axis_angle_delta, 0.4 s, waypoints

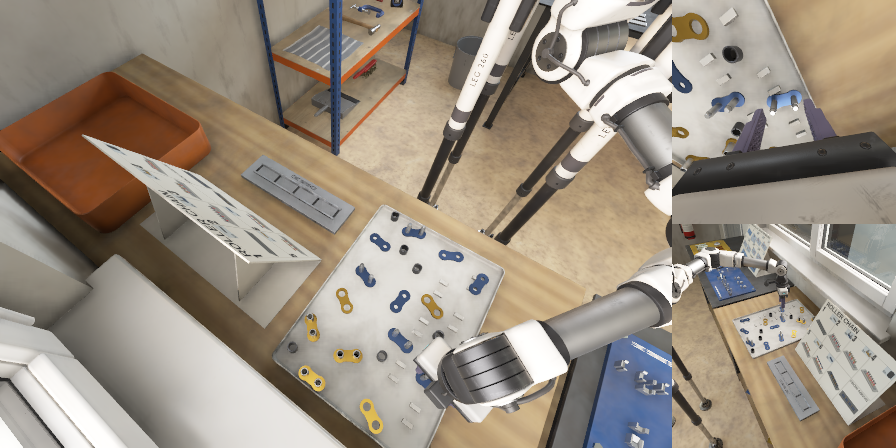R 790 97 853, 0 0 -100, 25 97 0, 54. Base. Camera 928 -23 1473, -42 -30 -86, -58 81 0

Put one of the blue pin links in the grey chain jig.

position: 0.0 0.0 -2.4
base: 0.0 0.0 0.0
